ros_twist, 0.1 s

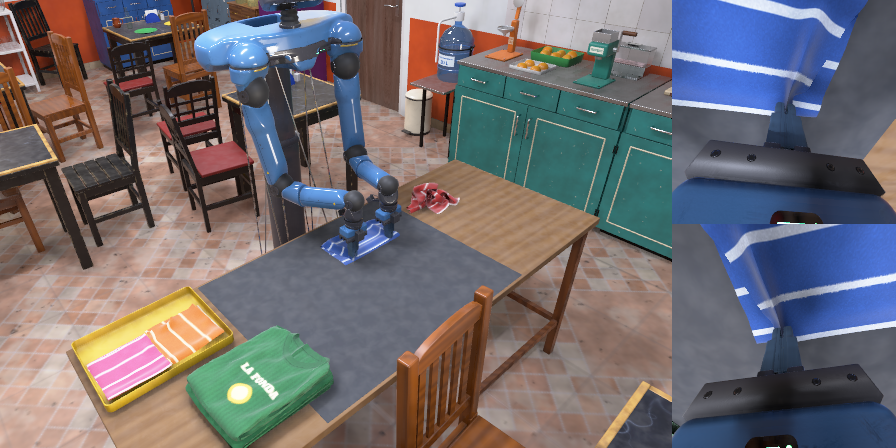R 461 -100 827, 0 -5 -100, 3 100 -5, 3. L 466 87 828, 0 5 -100, 4 100 5, 3. Base. Camera 1600 -1104 1981, -64 52 -56, 65 76 -3

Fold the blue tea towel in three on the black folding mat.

right_twist: {linear: {x: 0.004, y: 0.012, z: -0.013}, angular: {x: 0.00, y: 0.00, z: 0.00}}
right_gripper: {position: 0.000}
left_twist: {linear: {x: 0.002, y: -0.019, z: -0.018}, angular: {x: 0.00, y: 0.00, z: 0.00}}
left_gripper: {position: 0.001}
cmd_vel: {linear: {x: 0.000, y: 0.000}, angular: {z: 0.00}}
